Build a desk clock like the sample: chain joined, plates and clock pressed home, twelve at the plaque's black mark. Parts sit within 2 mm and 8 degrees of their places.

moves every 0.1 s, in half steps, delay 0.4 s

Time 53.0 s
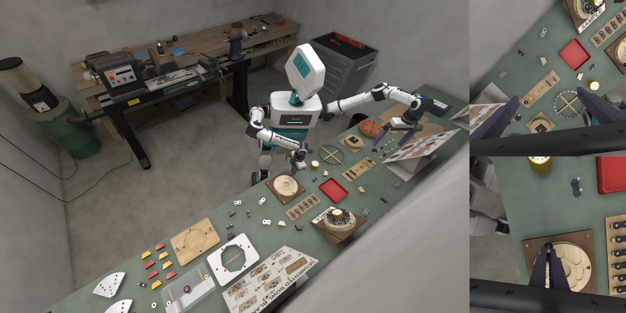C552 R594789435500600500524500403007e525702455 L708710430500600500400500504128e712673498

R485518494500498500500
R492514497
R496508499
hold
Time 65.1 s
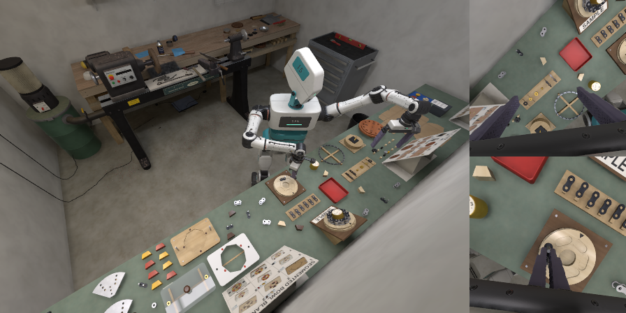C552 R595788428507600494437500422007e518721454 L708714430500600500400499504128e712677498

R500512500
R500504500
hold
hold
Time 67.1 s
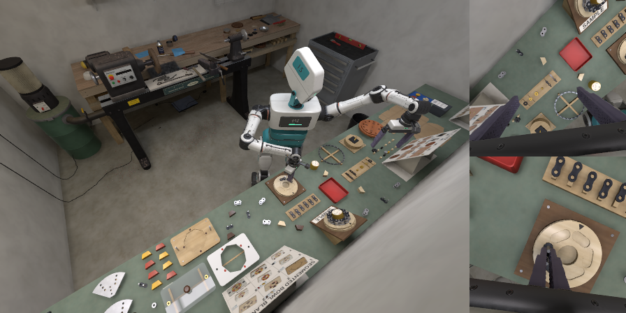C552 R592797428507600494431500427007e516725454 L708714430500600500400500504128e712677498

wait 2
R500482500500500500504
R498462500
R496444501
R492438501
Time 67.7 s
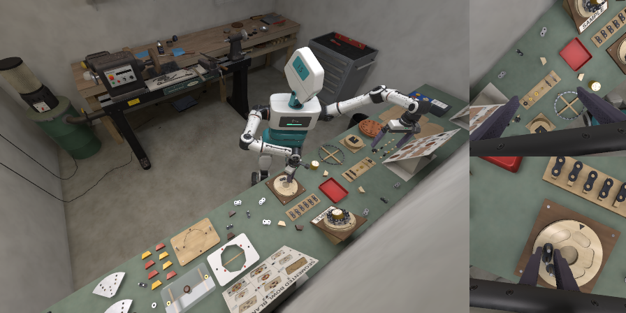C552 R592798428507600494431500427026e516725454 L708714430500600500400500504128e712677498

R480440499
R461452497502500502500
R443466498502498502500
R429478496502498502500e447488526
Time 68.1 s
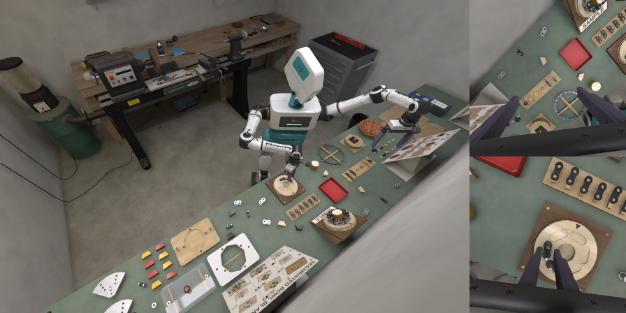C552 R592789428507600494432500427030e515720455 L708714430500600500400500504128e712677498

R421484495502498502500
R417488498503496504500
R415490498
R417488496500498502500
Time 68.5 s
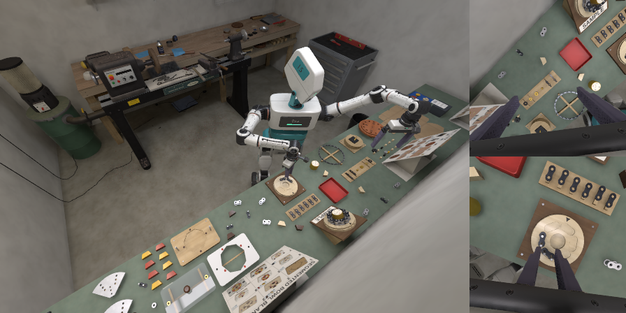C552 R582779428507600495432500427030e506717459 L708714430499600500400499504128e712677498

R417488496503498504500
R419488498503498504500e459496536
R419488496503498504500e461496538
R419488496e463500538
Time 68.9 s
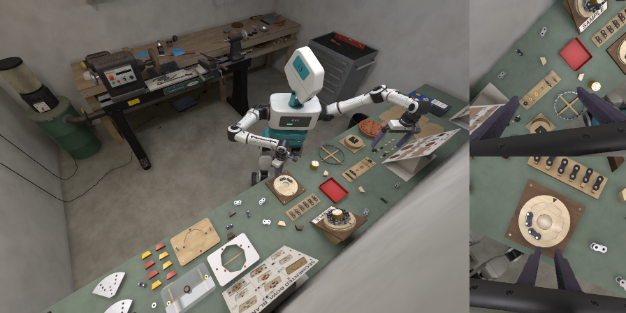C552 R563776427505600496434500425030e493718467 L708714430500600500400499504128e712676498

R419488496503498504500
R419488496501496504500
R417490496
R415488496503498504500
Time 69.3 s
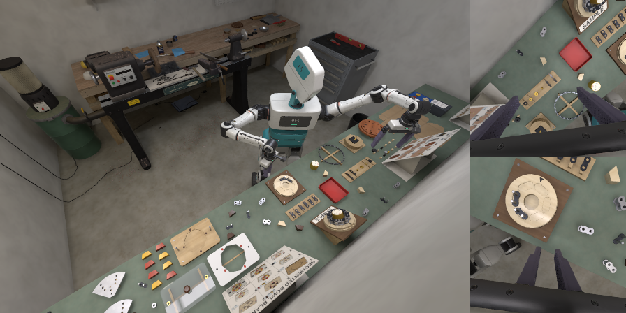C552 R545774426504600497435500424030e484718476 L709714430500600500400500504128e712676498

R415488496503498504500
R419488496503498504500
R427490496
R437490497500498502500e489496522
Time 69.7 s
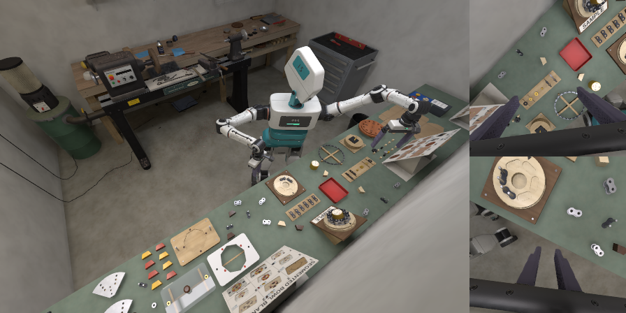C552 R527771425502600498437500423030e478719483 L708714430500600500400500504128e712676498

R453494497500498502500e492494515
R467494499
R484498500
hold
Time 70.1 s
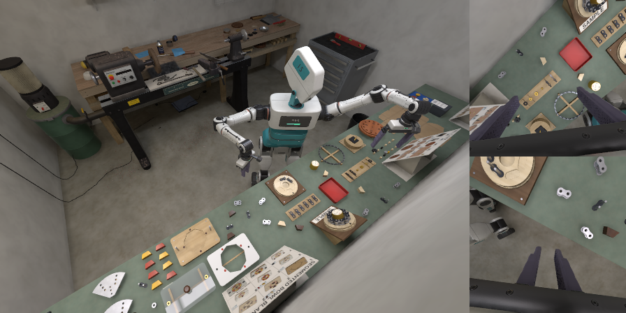C552 R512769425501600500438500422030e475720488 L708714430500600500400500504128e712676498

R500500500
hold
hold
L502500502
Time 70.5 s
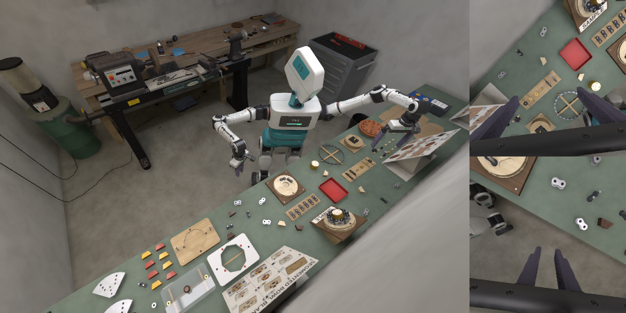C552 R504768424500600500438500421030e473719490 L708714430500600500400500504128e712676498

L507498503500498500500
L515498508498494498500
L524498515498490498500
L531496520498488498500
L538498523498486498500e510504527
L542498528496484499500e511504533
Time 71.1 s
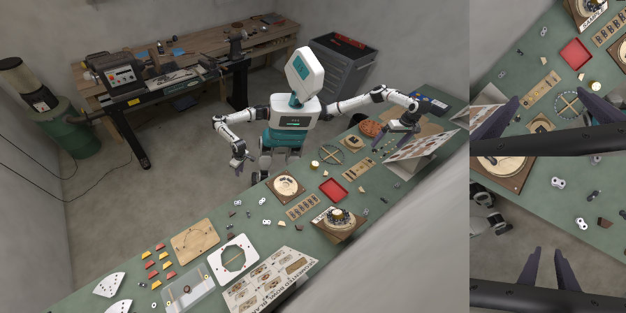C552 R504768424500600500438500421030e473719490 L709714430500600501400500504128e713676498

L549500533496482501500e518508538
L554504539496478501500e522512539
L557510542498476500500e522514543
L557514546498476500500e523518545
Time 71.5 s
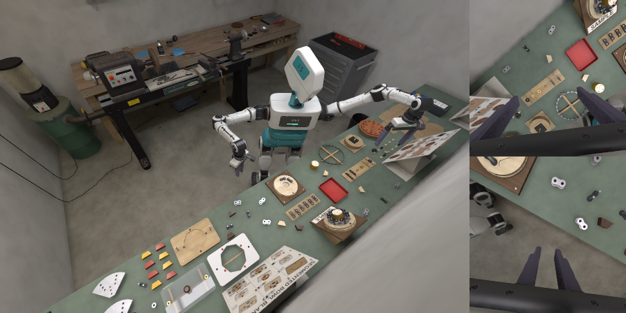C552 R504768424500600500438500421030e474720490 L717713435501600498400501493128e716678505

L555518547496476503500e525524547
L553526549498476502500e525530547
L552534549499476504500e524534543
L549542546499476506500e526540541
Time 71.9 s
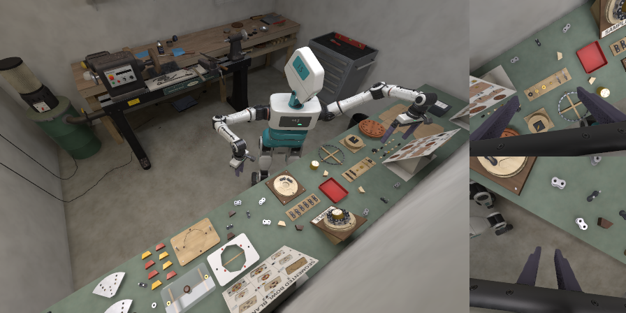C552 R504767424500600500438500421030e474719490 L727714442501600495402500479128e720680512

L542548542499478506500e525544537
L536554537501478508500
L527560531501480508500
L517564522501484508500
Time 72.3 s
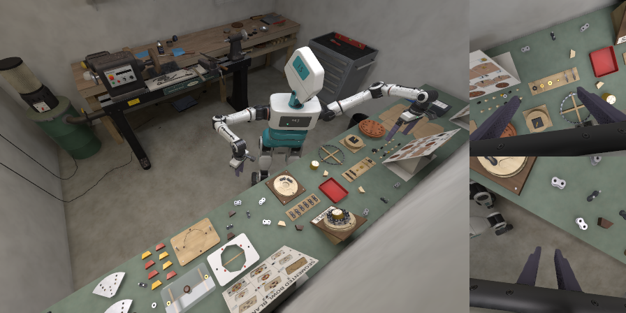C552 R504768424500600500438500421030e474719490 L739720453499600493408497461128e726687523

L510566513503486510500e522556513
L503564504503488508500e523560503
L493564495503492508500e520560497
L486560486503494506500e515556490
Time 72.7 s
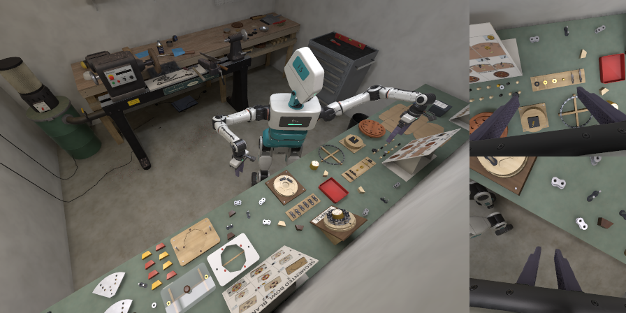C552 R504768424500600500438500421030e474720490 L747732461494599491416491446128e731698531

L479554479503496504500e514552482
L472548472e511550476
L469540464e508544473
L466534462500502498500e507540467
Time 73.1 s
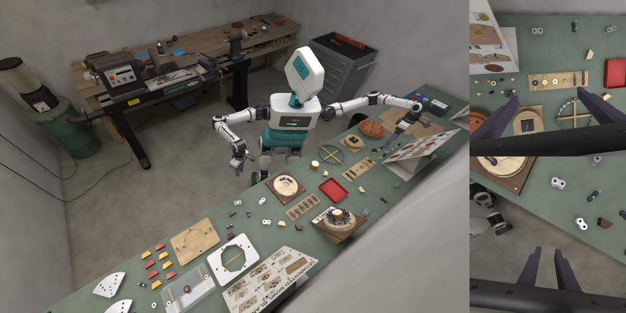C552 R504767424500600500438500421030e473719490 L747746462488599492422486439128e736711533

L464522459497504496500e507530465
L462516457497504496500e503524461
L462510457497506494500e503516461
L464506459497506490500
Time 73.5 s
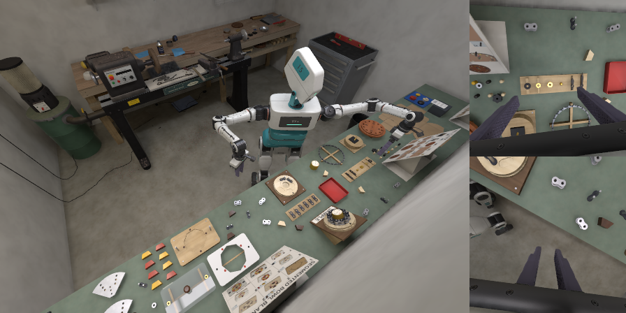C552 R504768425500600500438500421030e474720490 L742757456487599493423485437128e738722528

L466496458494504489500
L466492462495504491500e497502464
L469488466495506491500e497498468
L473486467494504489500
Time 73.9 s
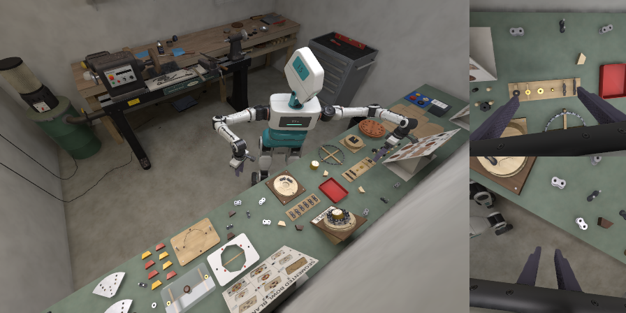C552 R504768424500600500438500421030e474720490 L733761445491599491420488441128e739728517

L478484471492502489500
L480482475492502489500
R500500500 L483482480494502489500
L483486482495502491500
